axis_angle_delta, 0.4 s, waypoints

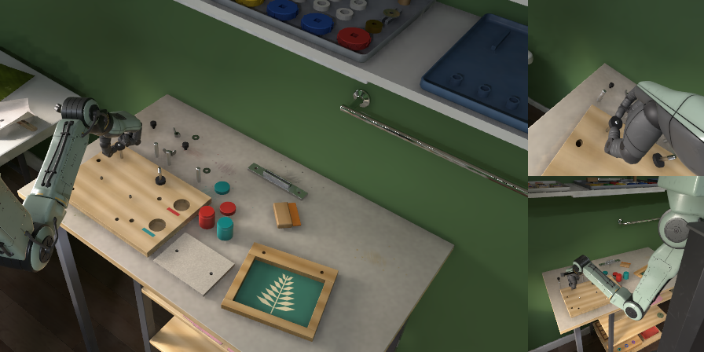R 534 354 60, 2 10 -100, 97 24 4, 12, tips 22 34 128, 23 77 131, 8 53 79, -13 50 70. Base. Camera 19 -813 1148, 48 54 -69, 77 -63 5

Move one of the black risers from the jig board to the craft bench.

position: 0.0 0.0 2.3; rotation: -0.97 0.12 0.21 0.5; gripper: 0.8; thumb: 0.1 0.2 -0.1; index: 0.1 -0.7 -0.3; middle: 0.0 0.0 0.0; ring: 0.0 0.0 0.0
base: 0.0 0.0 0.0
